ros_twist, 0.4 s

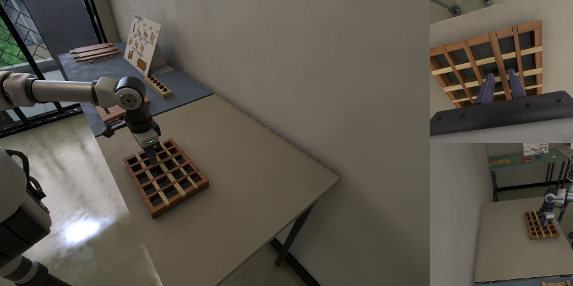R 515 205 72, 0 0 -100, 5 100 0, 28. Base. Camera 391 -282 542, 46 59 -67, 78 -62 -1

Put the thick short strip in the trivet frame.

twist: {linear: {x: -0.023, y: 0.044, z: 0.157}, angular: {x: 0.01, y: 0.00, z: 0.00}}
gripper: {position: 0.092}
cmd_vel: {linear: {x: 0.000, y: 0.000}, angular: {z: 0.000}}
